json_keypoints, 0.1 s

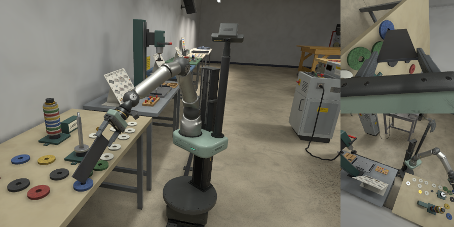R 752 128 157, 76 18 -62, 61 14 78, 76. Base. Camera 1187 977 601, -66 -68 -33, -73 69 3
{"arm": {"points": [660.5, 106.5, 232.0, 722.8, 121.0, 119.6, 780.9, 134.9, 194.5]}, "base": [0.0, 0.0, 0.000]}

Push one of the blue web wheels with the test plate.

{"arm": {"points": [660.7, 106.2, 250.2, 728.9, 122.1, 143.8, 778.9, 134.0, 211.8]}}
